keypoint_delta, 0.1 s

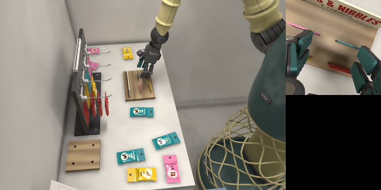R 8 854 921, -32 94 -5, -19 -1 98, 74. Base. Camera 951, 0 75 66, 100 0 0

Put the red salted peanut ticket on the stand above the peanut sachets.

R507505533543511508552513510 B500500500
